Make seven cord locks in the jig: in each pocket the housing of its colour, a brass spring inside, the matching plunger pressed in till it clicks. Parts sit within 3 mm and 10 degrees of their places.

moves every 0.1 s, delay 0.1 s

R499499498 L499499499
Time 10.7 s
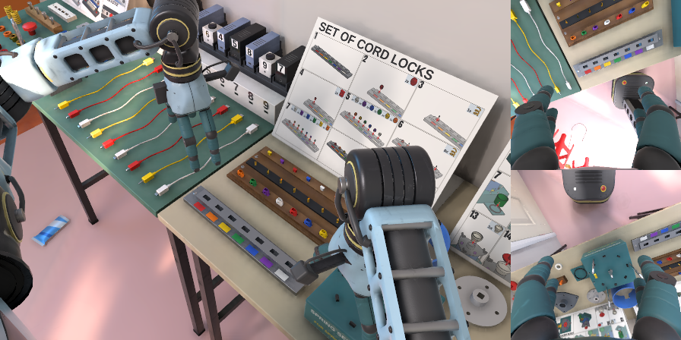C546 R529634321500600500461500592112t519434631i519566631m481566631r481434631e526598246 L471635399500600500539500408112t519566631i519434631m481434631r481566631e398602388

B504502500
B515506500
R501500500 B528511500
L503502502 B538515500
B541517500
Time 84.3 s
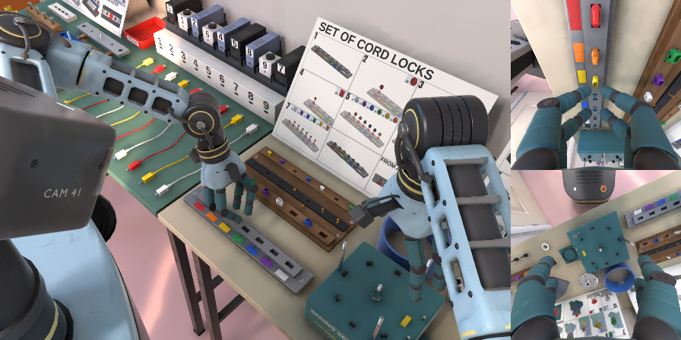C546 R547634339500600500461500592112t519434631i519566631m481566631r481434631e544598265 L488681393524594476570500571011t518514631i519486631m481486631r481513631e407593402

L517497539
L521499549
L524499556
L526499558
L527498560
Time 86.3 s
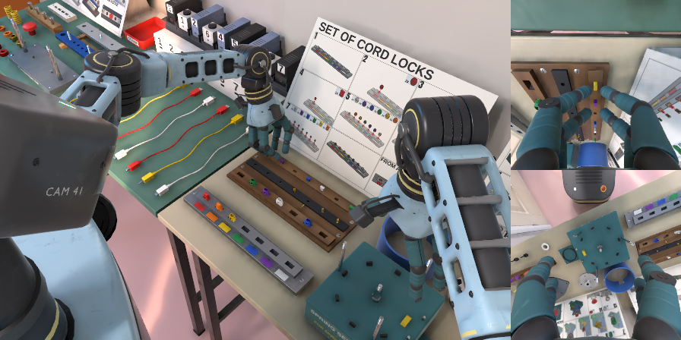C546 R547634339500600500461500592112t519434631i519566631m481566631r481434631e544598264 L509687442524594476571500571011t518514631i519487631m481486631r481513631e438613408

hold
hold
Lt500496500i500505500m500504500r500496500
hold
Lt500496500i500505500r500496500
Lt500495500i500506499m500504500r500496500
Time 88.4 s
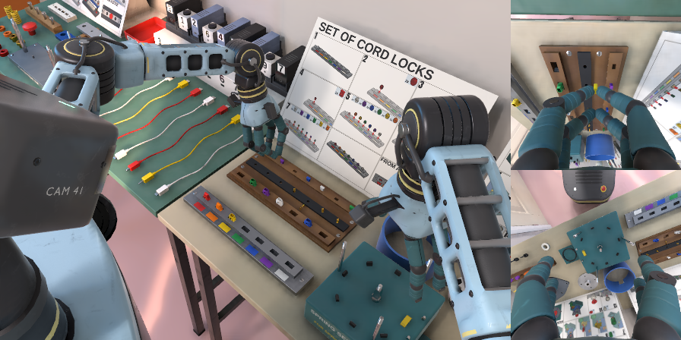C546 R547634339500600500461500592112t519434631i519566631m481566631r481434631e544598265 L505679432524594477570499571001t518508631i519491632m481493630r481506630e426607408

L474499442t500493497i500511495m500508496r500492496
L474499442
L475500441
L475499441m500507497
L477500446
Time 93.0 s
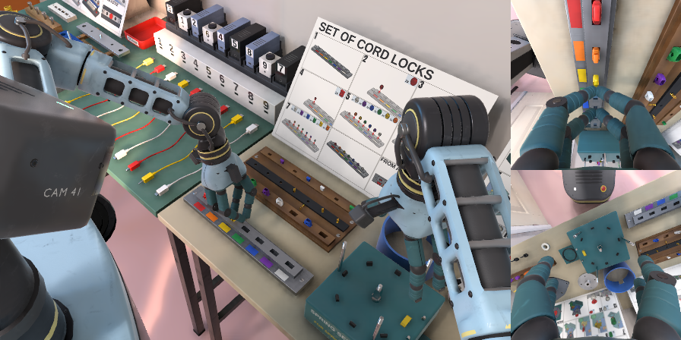C546 R547634339500600500461500592112t519434631i519566631m481566631r481434631e544598265 L488682392524594476570500571000t518505630i519495631m481495631r481506631e407594402

L499507499t500478486i500533475m500533475r500467475
L499506499t500484491i500526483m500526483r500474483
Lt500486492i500524485m500524485r500476485
Lt500489495i500519489m500519489r500481489
Lt501493497i500513493m500513493r500487493
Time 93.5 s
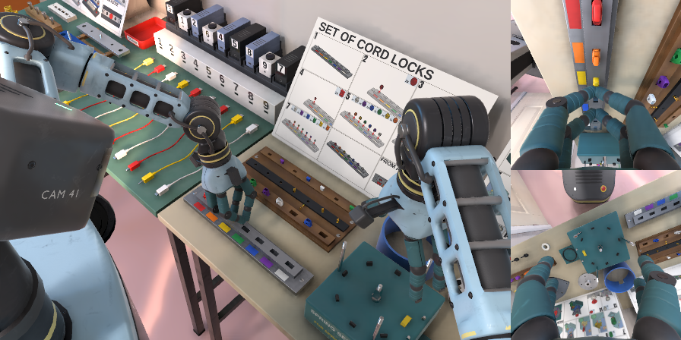C546 R547634339500600500461500592112t519434631i519566631m481566631r481434631e544598265 L488683392524594476571500571000t518505629i519495631m481495631r481505631e408594403

Lt501496499i500508496m500508496r500492496
hold
hold
Li500508497
L499502499m500508496r500492496
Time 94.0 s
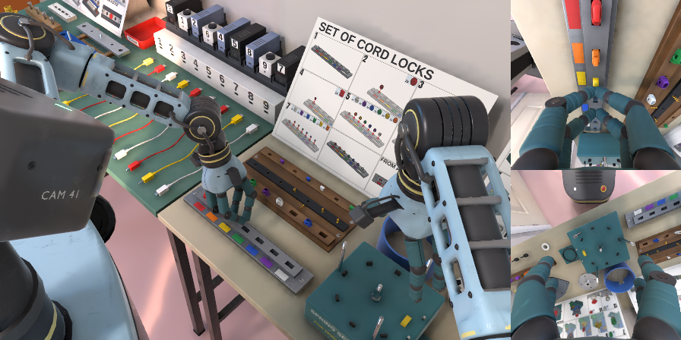C546 R547634339500600500461500592112t519434631i519566631m481566631r481434631e544598265 L488683392524594476571500571000t518504630i519494630m481494631r481506631e408594403

L499496499t500501500i500504498m500503498r500497498
L500490501t500507501i500495500m500495500r500505500
L504488509t500511501i500490500m500491500r500509500
L509489519t500509501m500491500r500509500
L514493530
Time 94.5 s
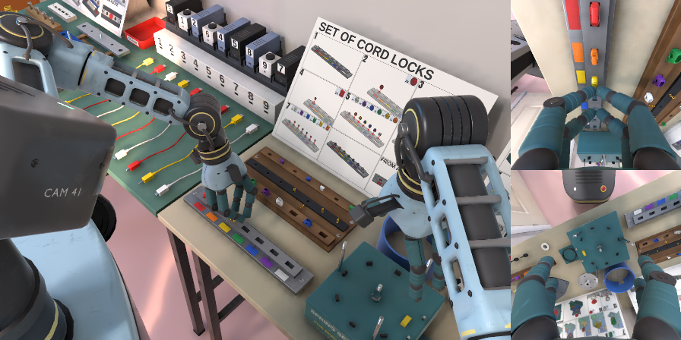C546 R547634339500600500461500592112t519434631i519566631m481566631r481434631e544598265 L489681394524594476570500571007t518512631i519489631m481489631r481511631e408594403

L518497539
L520501545
L520504545
L517507539
L513508531
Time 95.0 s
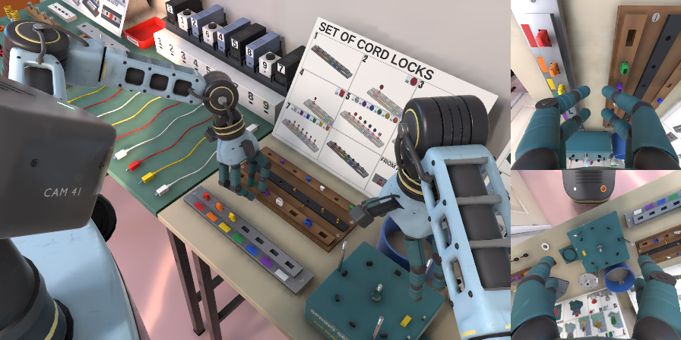C546 R547634339500600500461500592112t519434631i519566631m481566631r481434631e544598265 L495680409524594475571501571015t518515631i519484631m481484631r481516631e413599405

L508506519
L504503509
hold
hold
hold
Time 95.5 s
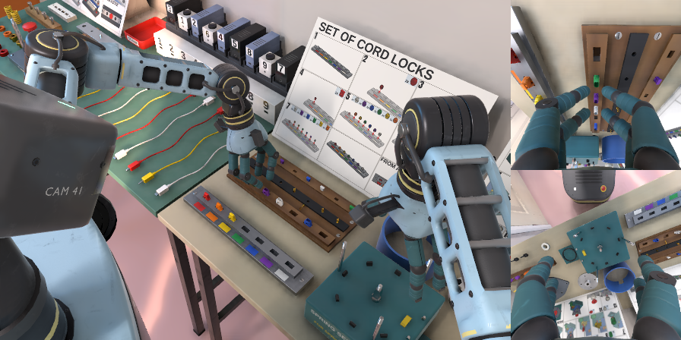C546 R547634339500600500461500592112t519434631i519566631m481566631r481434631e544598264 L499683417524594476571500571015t518515631i519484631m481484631r481516631e418603407

L500500499
L500505499
L499509499
L499511499
L499510499
hold
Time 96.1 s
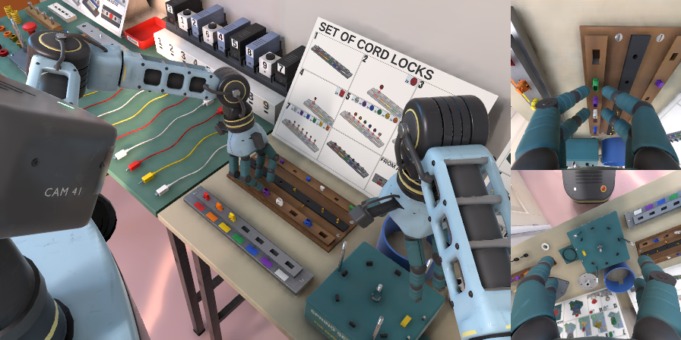C546 R547634339500600500461500592112t519434631i519566631m481566631r481434631e544598265 L499685418524594476570500571015t518515631i519484631m481484631r481516631e419604407

hold
hold
Lt500495500i500504500m500504500r500496500
hold
Lt500495500m500504500r500496500
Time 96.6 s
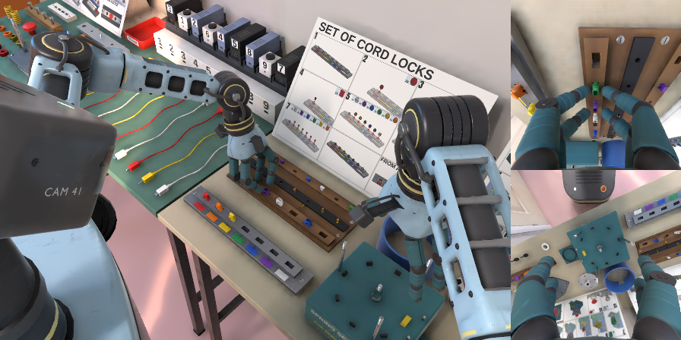C546 R547634339500600500461500592112t519434631i519566631m481566631r481434631e544598265 L499687418524594476570500571014t518515631i519485631m481485631r481516631e419604407

Lt500495500i500504500m500504500r500496500
Lt500495500i500504500m500504500r500496500
Lt500500499i500499500m500504500r500496500
L499499498t500500499m500504500r500496500
L499493498m500504500r500496500
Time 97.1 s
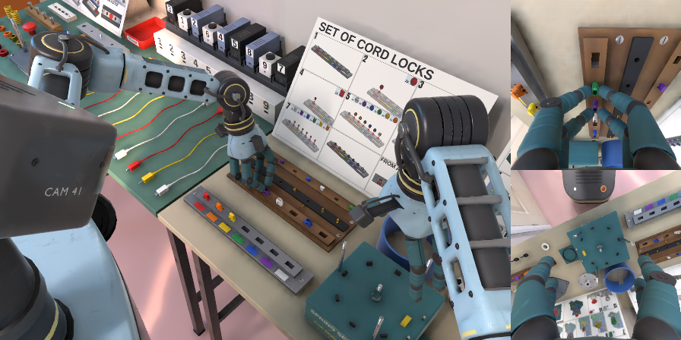C546 R547634339500600500461500592112t519434631i519566631m481566631r481434631e544598265 L499687418524594476570500571006t518510632i519488631m481491631r481509631e419604407

L499486498m500504500r500496500
L499479495t500496498i500506498m500503498r500497498
L499477491t500493497i500511496m500508496r500492496
L497481481i500511496m500508495r500491495
L496486470m500508496r500492496
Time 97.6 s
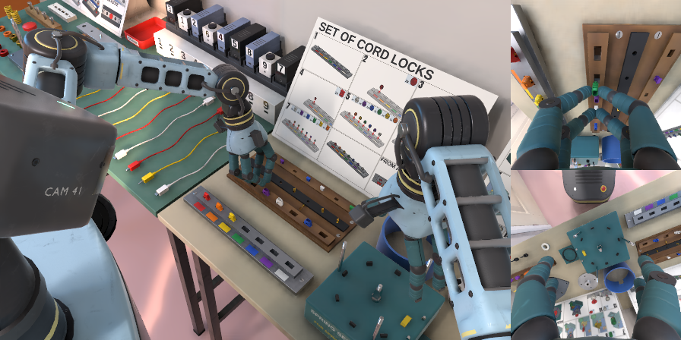C546 R547634339500600500461500592112t519434631i519566631m481566631r481434631e544598265 L499682416524594476570500571005t518510630i519488631m481494630r481507630e417602406

L494492458t500494498
L493496449
L492498443
L492499442
L493499449
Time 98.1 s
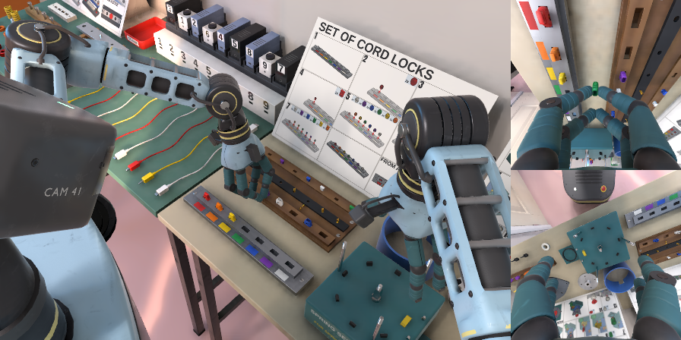C546 R547634339500600500461500592112t519434631i519566631m481566631r481434631e544598265 L497678400524594477570499571004t518509630i519489630m481494630r481506630e413598405

L494500459
L496500474
hold
hold
hold
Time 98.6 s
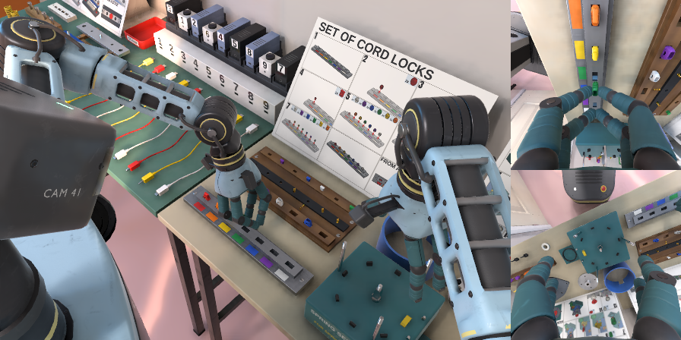C546 R547634339500600500461500592112t519434631i519566631m481566631r481434631e544598265 L495678386524594476570500571004t518509630i519489630m481494630r481506630e411597404

hold
L500505499
L500510499
L500513499
L500512498
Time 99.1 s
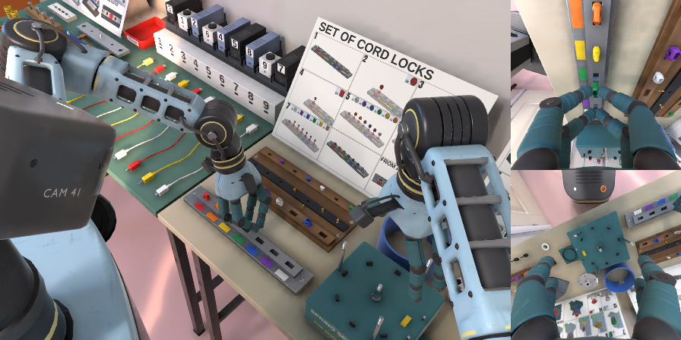C546 R547634339500600500461500592112t519434631i519566631m481566631r481434631e544598265 L495680385524594476570500571004t518509630i519489630m481494630r481506630e412597404

L500510499
L500508499
hold
hold
hold
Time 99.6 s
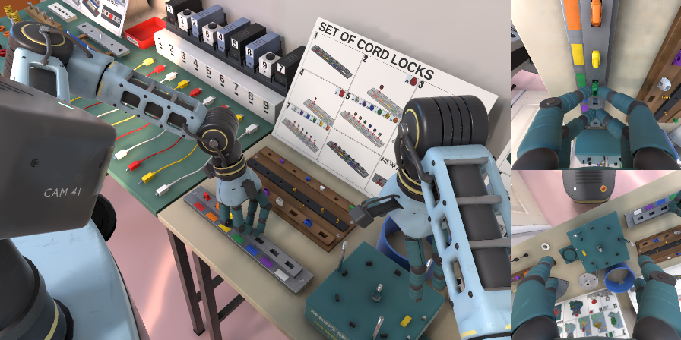C546 R547634339500600500461500592112t519434631i519566631m481566631r481434631e544598265 L495684385524594476570500571004t518509630i519489630m481494630r481506630e413599405

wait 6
L499502499
L499504499i500510496m500509496r500491496
Lt500498499i500503499m500503499r500497499
Lt500501500i500499500m500499500r500501500
Lt500503500i500496500m500497500r500503500
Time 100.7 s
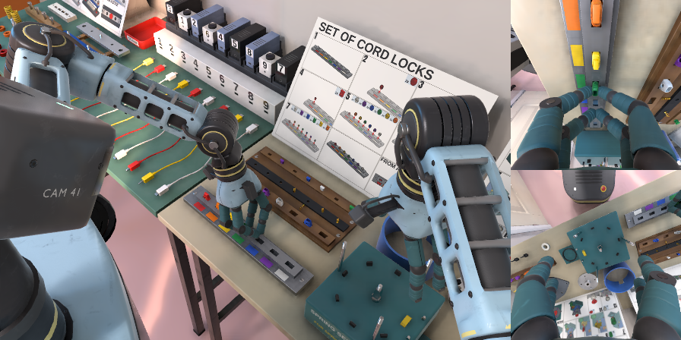C546 R547634339500600500461500592112t519434631i519566631m481566631r481434631e544598265 L495685385524594476570500571004t518509630i519489630m481494630r481506630e413599405

Lt500503500m500497500r500503500
Lt500503500
Li500497501
Lt500503501m500499500r500501500
L500499499i500501500
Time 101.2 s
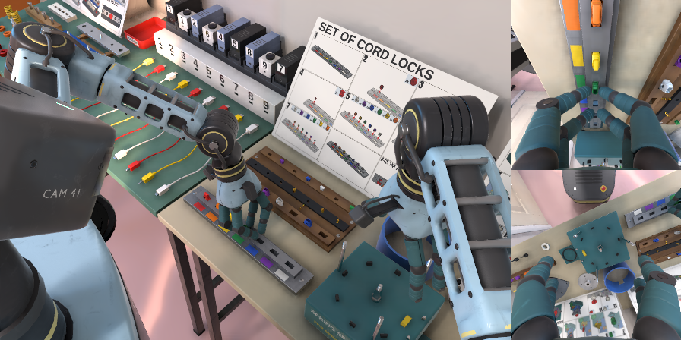C546 R547634339500600500461500592112t519434631i519566631m481566631r481434631e544598265 L495685385524594476570500571010t518511630i519485630m481491630r481509630e413600405

L500492499t500503501i500502500
L501485500t500504502
L505482504t500501501i500501500m500497500r500503500
L511484510m500496500r500504500
L521490519i500499501
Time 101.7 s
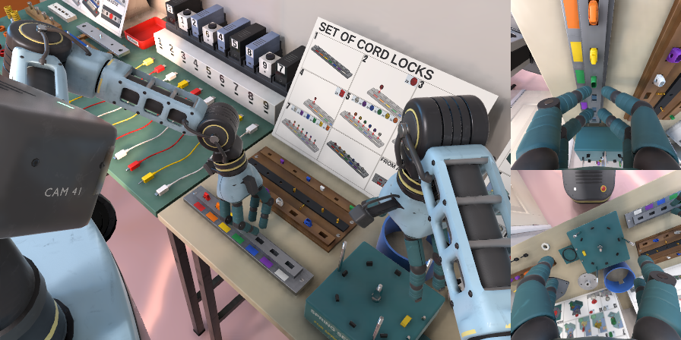C546 R547634339500600500461500592112t519434631i519566631m481566631r481434631e544598265 L496681386524594476570500571012t518515631i519487631m481489630r481511630e413598405

L529495528m500498501
L536498535m500499501r500501501
L539499539e532521507
L541502540e538520506
L540505539
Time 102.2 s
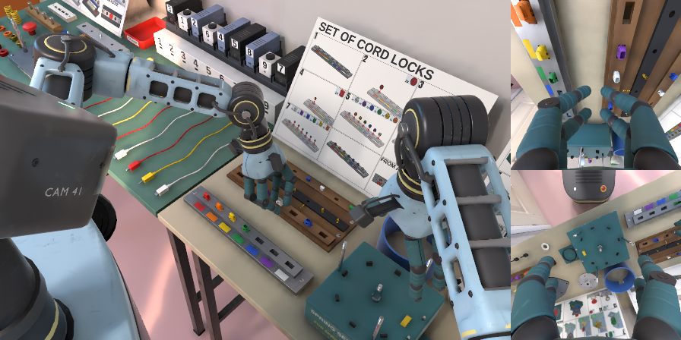C546 R547634339500600500461500592112t519434631i519566631m481566631r481434631e544598265 L509680399524594475571501571012t518514631i519486631m481486631r481514631e421605407

L535509534
L529510527
L518507517
hold
hold
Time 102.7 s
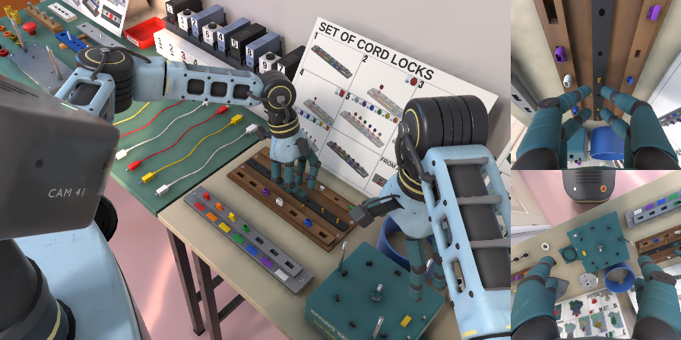C546 R547634339500600500461500592112t519434631i519566631m481566631r481434631e544598265 L521683411524594475571501571012t518514631i519486631m481486631r481514631e435612408

hold
hold
hold
L499505500
L499510500
L499513500
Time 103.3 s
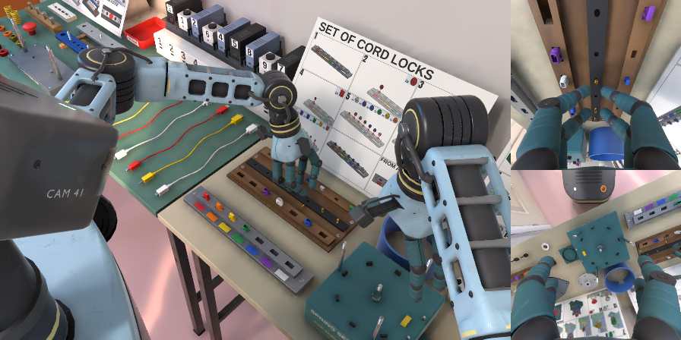C546 R547634339500600500461500592112t519434631i519566631m481566631r481434631e544598265 L522684412524594476570500571012t518514631i519486631m481486631r481514631e436612408

L499511499
L499507499
hold
hold
Lt500494500i500506500m500506500r500494500
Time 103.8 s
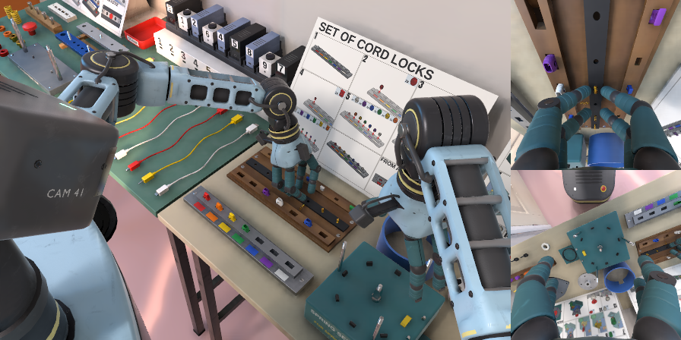C546 R547634339500600500461500592112t519434631i519566631m481566631r481434631e544598265 L521688412524594476570500571012t518514631i519486631m481486631r481514631e436614408

hold
Lt500494500i500506500r500494500
Lt500494500i500507500m500506500r500494500
L500500499t500498499i500504499m500503499r500497499
Lt500497498i500504498m500503498r500497498
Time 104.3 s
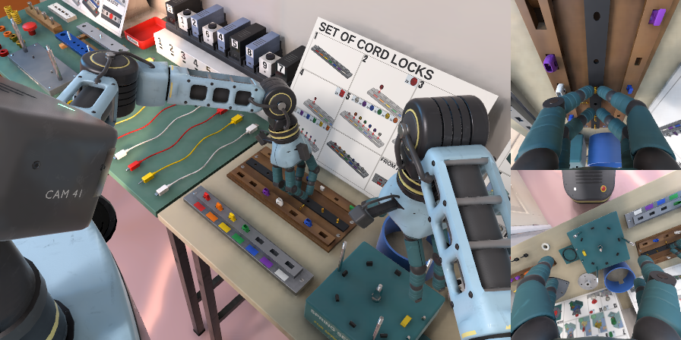C546 R547634339500600500461500592112t519434631i519566631m481566631r481434631e544598265 L521688412524594476570500571002t518509632i519490632m481492631r481508631e436613408

hold
hold
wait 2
L500495499
L499489498
L497481496
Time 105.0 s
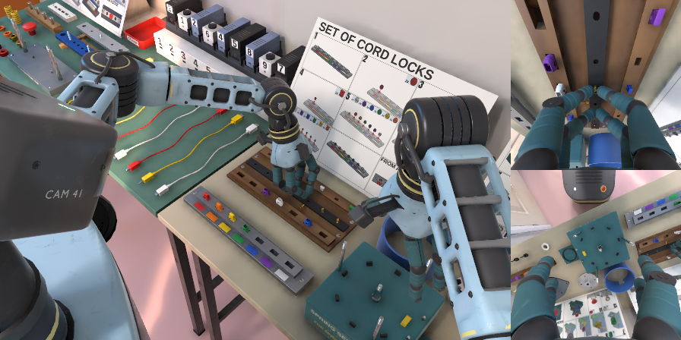C546 R547634339500600500461500592112t519434631i519566631m481566631r481434631e544598265 L521688412524594476570500571003t518509631i519490632m481493630r481507630e437614408

L493475492
L484476484
L476481475
L466488465
L458494457
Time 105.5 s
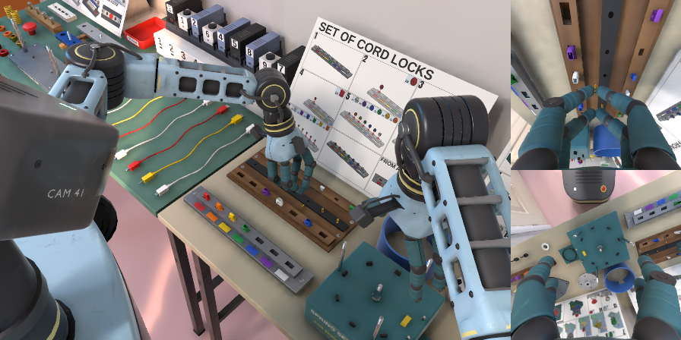C546 R547634339500600500461500592112t519434631i519566631m481566631r481434631e544598265 L517680408524594477570499571002t518508631i519490632m481493630r481507630e430609408

L453497452
L452499451
L458500456
L466501465
L479500478
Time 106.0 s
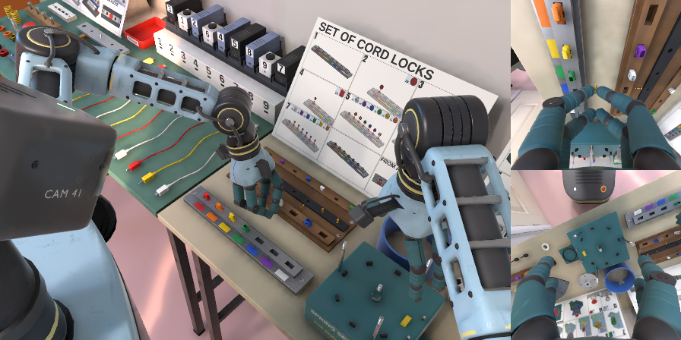C546 R547634339500600500461500592112t519434631i519566631m481566631r481434631e544598265 L500678391525594477570499571002t518508631i519490632m481493630r481507630e414600406

L489500488
hold
hold
hold
L499503499i500505498
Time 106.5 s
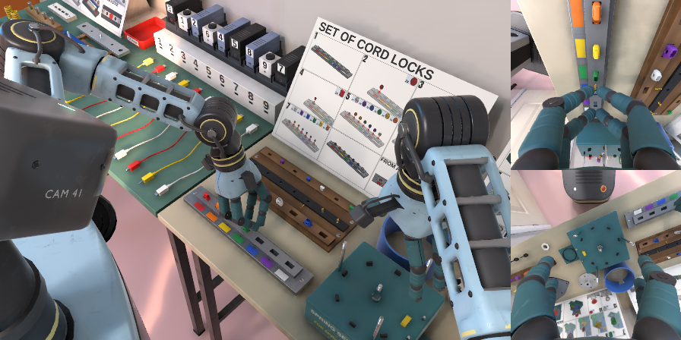C546 R547634339500600500461500592112t519434631i519566631m481566631r481434631e544598265 L495678385524594476570500571002t518508631i519490632m481493630r481507630e411598404

L499507500
L499510500
L499510499
L499509499
L499506499
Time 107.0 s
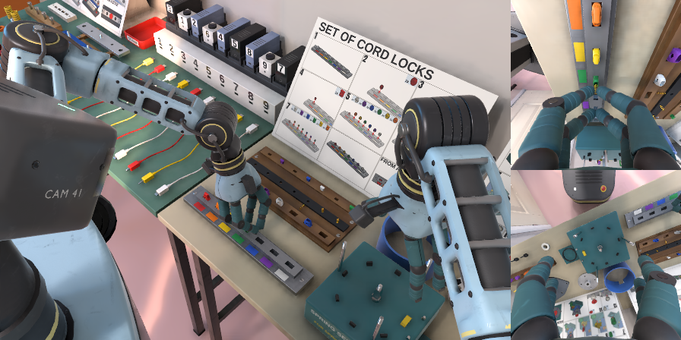C546 R547634339500600500461500592112t519434631i519566631m481566631r481434631e544598265 L495682385524594476571500571001t518508631i519491631m481493630r481507630e412598404

hold
L499501499
hold
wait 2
L500500499t500494498i500509496m500507497r500493497
L500501499i500510496m500508497r500492497
